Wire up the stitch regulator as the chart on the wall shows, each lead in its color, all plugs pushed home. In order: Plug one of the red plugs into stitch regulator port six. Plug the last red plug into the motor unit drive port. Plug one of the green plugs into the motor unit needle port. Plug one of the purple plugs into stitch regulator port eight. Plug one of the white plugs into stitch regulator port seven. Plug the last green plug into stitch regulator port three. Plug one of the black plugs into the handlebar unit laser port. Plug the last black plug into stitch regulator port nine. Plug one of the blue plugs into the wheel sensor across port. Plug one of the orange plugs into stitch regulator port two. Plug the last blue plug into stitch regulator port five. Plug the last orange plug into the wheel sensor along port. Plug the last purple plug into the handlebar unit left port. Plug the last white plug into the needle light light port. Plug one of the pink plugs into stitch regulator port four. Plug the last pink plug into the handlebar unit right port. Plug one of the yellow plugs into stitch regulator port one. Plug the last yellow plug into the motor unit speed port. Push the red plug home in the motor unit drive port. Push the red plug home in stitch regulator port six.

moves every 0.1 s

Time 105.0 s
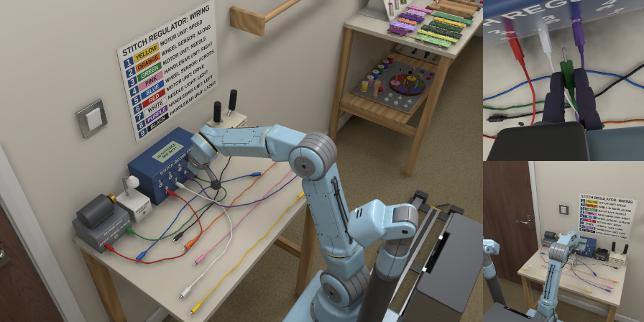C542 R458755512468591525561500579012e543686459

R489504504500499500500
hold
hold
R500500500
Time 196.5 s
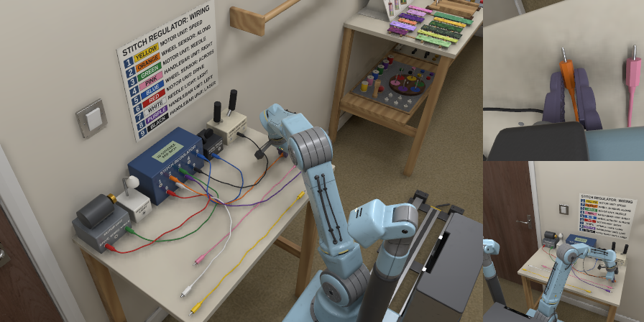C542 R537771556519595524577501436012e543691470

R499483499500496500500
R497478499500492500500
R495475499500489500500
R493477499500486500500
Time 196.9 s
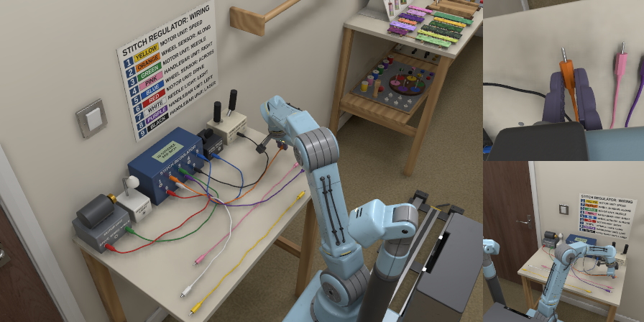C542 R535760556516595526585500447012e546688467

R489480499500483500500
R487485499500483499500
R486487500500483500500
R485489500500483500500
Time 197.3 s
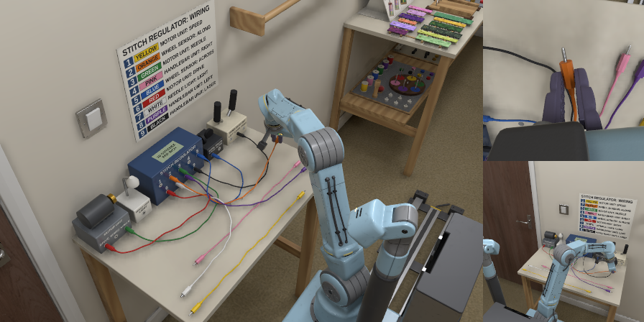C542 R529754556509595529596500471012e549687465

R485492499500483500500
R485495498500482500500
R486497498500482500500
R486499497500483500500
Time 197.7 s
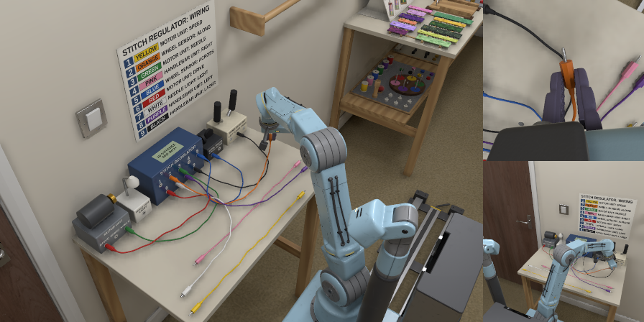C542 R523751555501595531600500498012e550686464

R485500496500483501500
R485501494500483501500
R485501494500483500500
R485500493500483500500
